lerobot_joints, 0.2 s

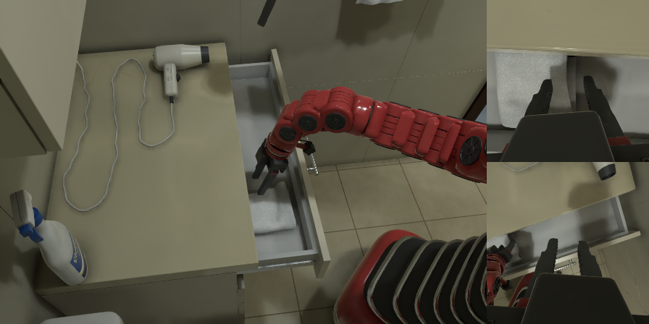R joints 18 28 -28 10 -11 -35 10, 711 58 415, 29 11 -95, 36 -93 0, 26. L joints 29 5 -23 19 -54 -27 35, 574 247 69, 18 23 -96, 80 -60 0, 40. Torso joints 746. Camera 248 731 992, 35 -45 -82, -79 -61 0
{"right_j1.pos": 18.3, "right_j2.pos": 27.6, "right_j3.pos": -27.7, "right_j4.pos": 9.6, "right_j5.pos": -10.9, "right_j6.pos": -35.3, "right_j7.pos": 10.2, "right_grip.pos": 32, "left_j1.pos": 29.4, "left_j2.pos": 4.9, "left_j3.pos": -23.2, "left_j4.pos": 18.8, "left_j5.pos": -54.1, "left_j6.pos": -26.7, "left_j7.pos": 34.8, "left_grip.pos": 50, "t1.pos": 746.2}

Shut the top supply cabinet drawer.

{"right_j1.pos": 18.3, "right_j2.pos": 27.6, "right_j3.pos": -27.6, "right_j4.pos": 9.6, "right_j5.pos": -10.9, "right_j6.pos": -35.3, "right_j7.pos": 10.2, "right_grip.pos": 32, "left_j1.pos": 28.8, "left_j2.pos": 4.9, "left_j3.pos": -23.3, "left_j4.pos": 19.2, "left_j5.pos": -54.4, "left_j6.pos": -27.1, "left_j7.pos": 34.2, "left_grip.pos": 50, "t1.pos": 746.2}
